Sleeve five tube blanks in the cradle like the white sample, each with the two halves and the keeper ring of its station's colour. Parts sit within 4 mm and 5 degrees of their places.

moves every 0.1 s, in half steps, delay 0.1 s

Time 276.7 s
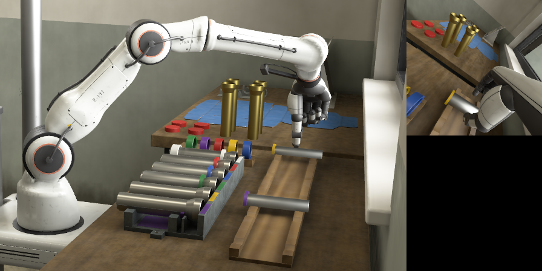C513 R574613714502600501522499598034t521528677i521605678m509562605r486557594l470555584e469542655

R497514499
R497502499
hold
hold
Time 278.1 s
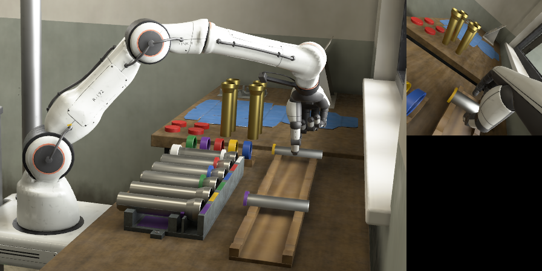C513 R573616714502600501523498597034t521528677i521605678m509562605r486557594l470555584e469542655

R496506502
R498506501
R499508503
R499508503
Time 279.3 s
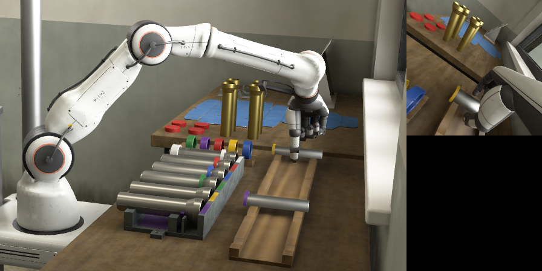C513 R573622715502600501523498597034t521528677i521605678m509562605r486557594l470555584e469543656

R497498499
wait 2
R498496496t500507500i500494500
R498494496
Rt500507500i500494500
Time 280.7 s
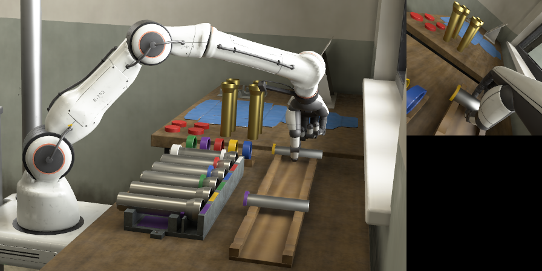C513 R573621715502600501523498597019t522538677i522596678m509561601r486557590l470556581e469543656

Rt501515496i502485496m500500496r500500496
Rm500500496r500501496l500501497
Rm500500496r500501496l500500497
Rm500500496r500501496l500501497
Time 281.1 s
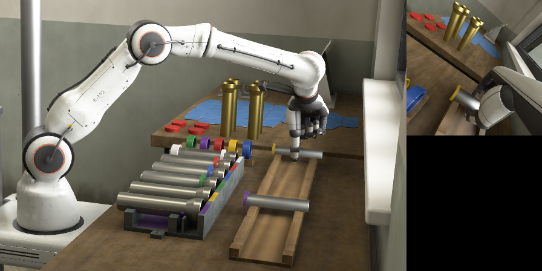C513 R573621715502600501523498597019t522538677i522596678m510562595r486557585l470558576e469543656

Rm500500496r499501497l500501497
R499496498
R499488498m500502498r499502498l499501498
R497476499
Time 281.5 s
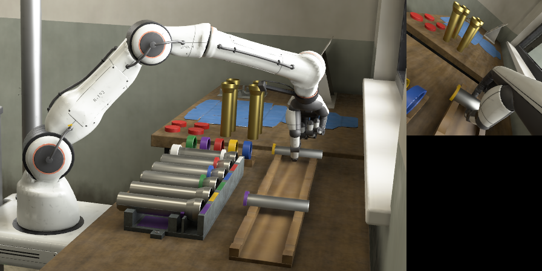C513 R574621715502600501523498597019t522538676i522595678m510562591r486558581l469559573e469543656

R497460497
R498450496m500501499r500502499
R497436493500504500500
R492434488500508500500
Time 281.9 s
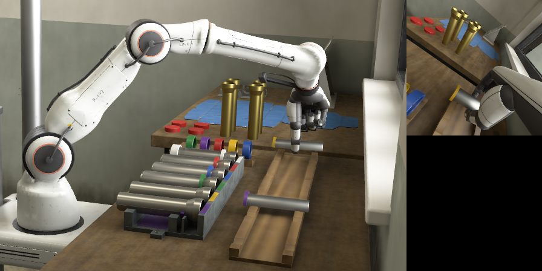C513 R574613715502600501523498597021t522538676i522595678m510564589r486561580l468559572e468542655

R484444474500518500500
R475464461500528500500
R473480455500532500500
R472488453500532500500
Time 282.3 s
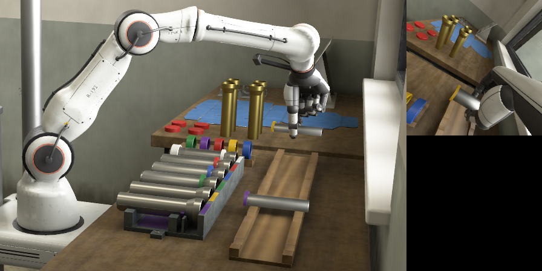C513 R570603708502600501539498592021t522538676i522595678m510564589r486561579l468559572e457533652

R473492455500532500500
R474492453499532498500
R476492452497532499500
R476490452498532501500
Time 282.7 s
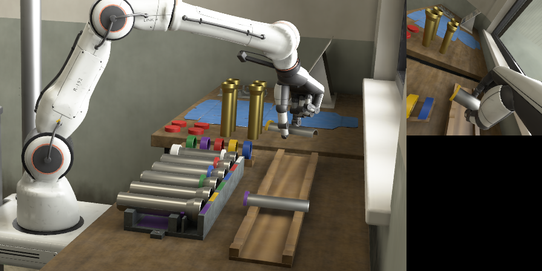C513 R565602698503600501561497579021t522538676i522595678m510564589r486561579l468559572e443527648

R475490454498532501500
R475490454498530501500
R473490455497530499500
R471488456497532499500
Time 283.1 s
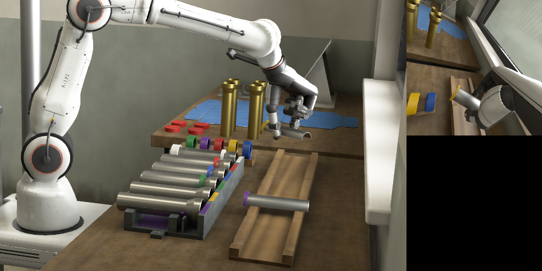C513 R560601687502600501578498562021t521538676i522595678m510564589r486561579l468559572e431523646

R470486454498532501500
R472488453498532501500
R473490455498532501500
R474490457498532501500
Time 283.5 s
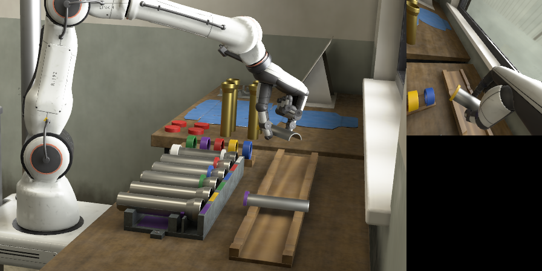C513 R554599677502600500591498541021t521538676i522595678m510564589r486561579l468559572e420521644

R475490456497532499500
R475490454496532500500
R475490456496530502500
R475492456498532501500
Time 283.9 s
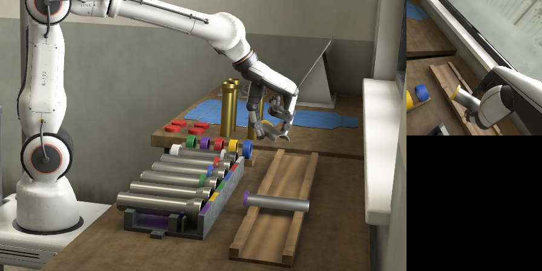C513 R548597667503600500599498517021t522538676i522595678m510564589r486561579l468559572e410521643

R476492454498532501500
R476492454496532502500
R475494454496532502500
R473494455496532502500
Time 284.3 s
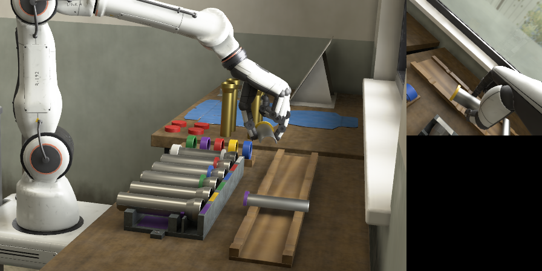C513 R543597657502600499600498492021t522538676i522595678m510564589r486561579l468559572e404521642

R471494456496532502500
R470496459496532502500
R466498460498532501500
R461496459498532501500
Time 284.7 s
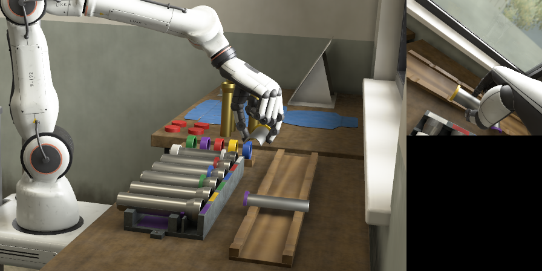C513 R536596648502600499595498468021t522538676i522595678m510564589r486561579l468559572e397522641

R460496457496532502500
R460496457496534502500
R460496457496534502500
R461496459497532503500
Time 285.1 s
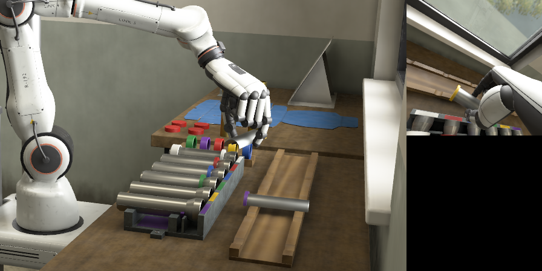C513 R527596639502600499584497445021t522538676i522595678m510564589r486561579l468559572e391523640

R462498460497532503500
R462500460497532503500
R462500460496532502500t502515497l501500500
R465500461496532502500
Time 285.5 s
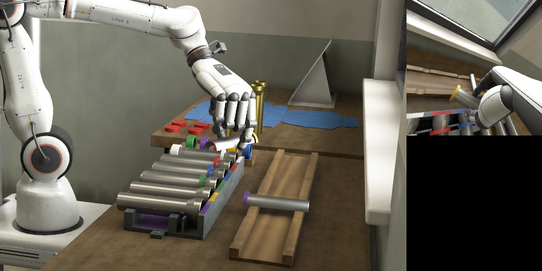C513 R519596630502600498568497427021t522538676i522595678m510564589r486561579l468559572e388524640

R465500461499534503500
R465500461499534503500
R461500463497532503500
R458500462497532503500
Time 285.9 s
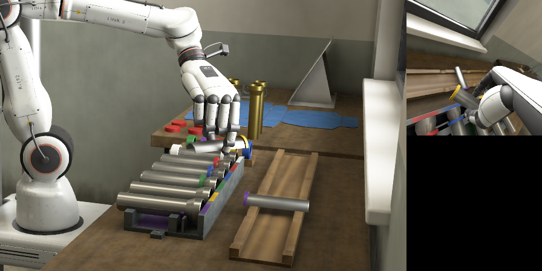C513 R511596622501600497547497412021t522538677i522595678m510564589r486561579l469559572e386525640

R462498460499532503500
R464500459499534503500
R462500460497534503500
R459502459497534503500
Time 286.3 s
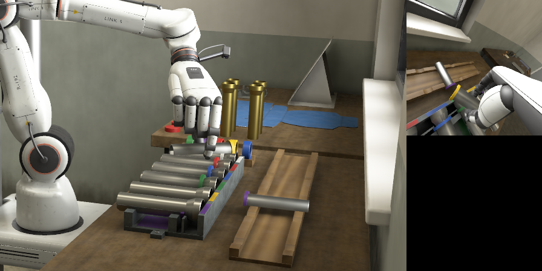C513 R502597613501600497524497403021t522538677i522595678m510564589r486561579l469559572e385525641

R461502459497532503500
R463504458499532503500
R462504456499534503500
R461506459497534503500
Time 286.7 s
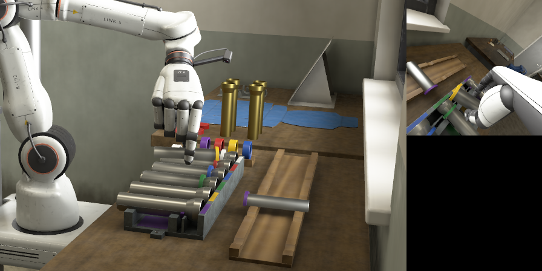C513 R493598604500600497500497400021t522538677i522595678m510564589r486561579l469559572e386525644

R464516464497530503500
R466528469499526503500
R476536480499516503500
R487540495
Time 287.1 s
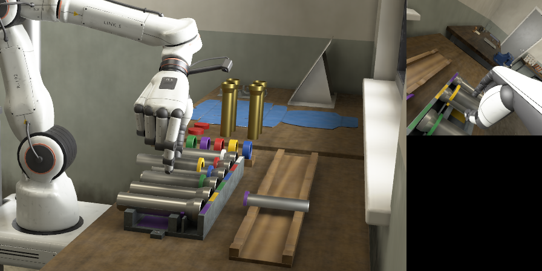C513 R485603597498600497479497402021t522538677i522595678m510564589r486561579l469559572e387524646

R494534501
R496524500
R499510498
R500502500
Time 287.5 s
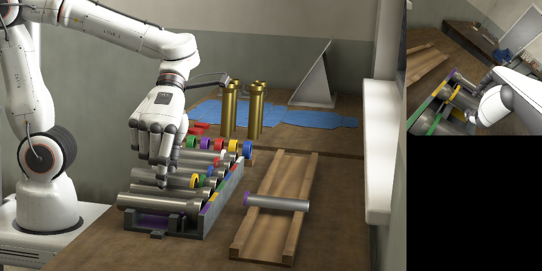C513 R484609597497600496478496403021t522538677i522595678m510564589r486561579l469559572e388524646

hold
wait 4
R500500500
hold
hold
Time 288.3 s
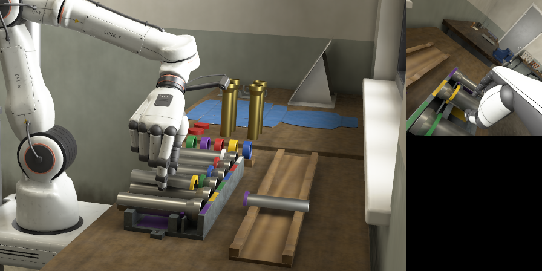C513 R484610597497600496478496403021t522538677i522595678m510564589r486561579l469559572e388524645

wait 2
R501500497
R501502497
R502506499
R502508499
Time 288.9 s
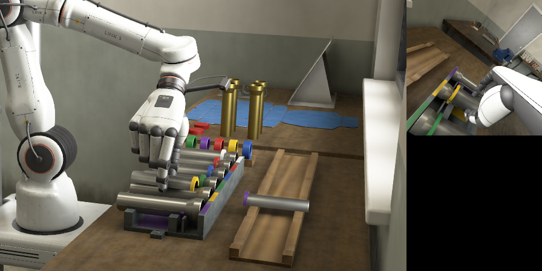C513 R484611597497600496478496403021t522538677i522595678m510564589r486561579l469559572e389524645

R502510499
R501510497499500498500
R500510500
R498508501
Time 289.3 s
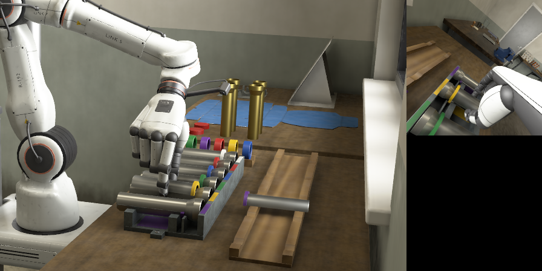C513 R484613596498600496478496403021t522538677i522595678m510564589r486561579l469559572e390524645

R500508500
R500504500
R500502500
hold
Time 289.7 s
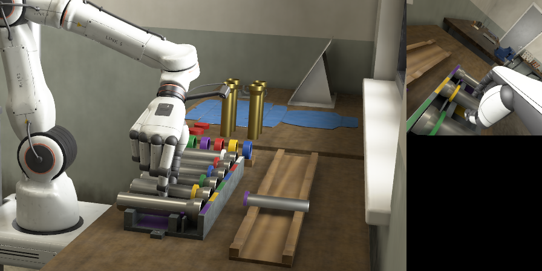C513 R484615597498600496478495403021t522538677i522595678m510564589r486561579l469559572e390524645

hold
hold
R497498499
hold
R496498502
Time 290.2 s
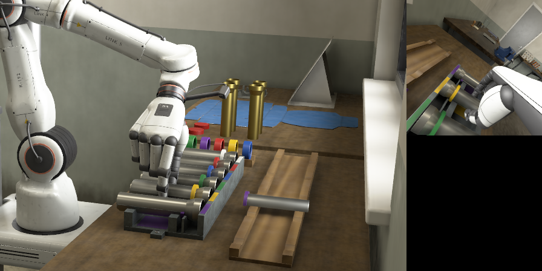C513 R484615597498600496478496403021t522538677i522595678m510564589r486561579l469559572e390524645

hold
hold
R499500498
hold
hold
